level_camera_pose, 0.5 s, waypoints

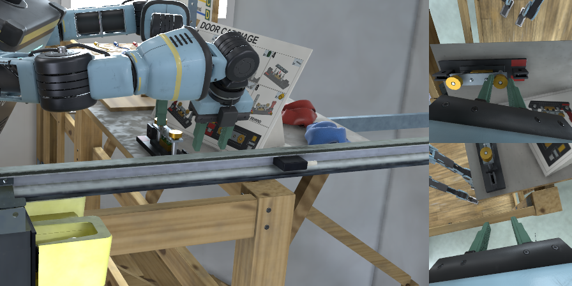R 26 447 1358, -15 93 34, 91 0 41, 45. L -88 477 1608, -1 100 0, -17 0 99, 29. Base. Camera 555, 2 31 95, 100 -8 0
R507612589485593534591500541045 L478619652499600500483500599029 B500500500

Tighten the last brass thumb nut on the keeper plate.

L478619652499600500575501566026
